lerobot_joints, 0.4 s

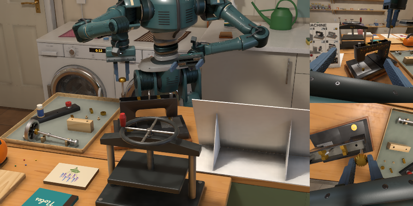R joints 82 53 -65 78 -99 106 -145, 525 -378 269, 0 0 -100, -22 -98 0, 28. L joints 65 27 -105 125 -34 -62 -96, 415 -73 229, 76 -64 -6, -64 -74 -21, 110. Torso joints 501. Base. Camera 2088 -742 888, -87 27 -42, 31 95 -3
{"right_j1.pos": 81.6, "right_j2.pos": 53.2, "right_j3.pos": -65.2, "right_j4.pos": 77.5, "right_j5.pos": -99.3, "right_j6.pos": 106.4, "right_j7.pos": -145.4, "right_grip.pos": 26, "left_j1.pos": 64.7, "left_j2.pos": 27.3, "left_j3.pos": -104.6, "left_j4.pos": 124.9, "left_j5.pos": -33.6, "left_j6.pos": -62.4, "left_j7.pos": -95.9, "left_grip.pos": 100, "t1.pos": 500.8, "forward.pos": 0.0, "left.pos": 0.0, "turn_left.pos": 0.0}

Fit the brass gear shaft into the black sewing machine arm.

{"right_j1.pos": 81.2, "right_j2.pos": 50.4, "right_j3.pos": -65.9, "right_j4.pos": 75.7, "right_j5.pos": -100.2, "right_j6.pos": 105.1, "right_j7.pos": -145.5, "right_grip.pos": 0, "left_j1.pos": 64.7, "left_j2.pos": 27.4, "left_j3.pos": -104.6, "left_j4.pos": 124.9, "left_j5.pos": -33.6, "left_j6.pos": -62.3, "left_j7.pos": -95.9, "left_grip.pos": 100, "t1.pos": 500.9, "forward.pos": 0.0, "left.pos": 0.0, "turn_left.pos": 0.0}
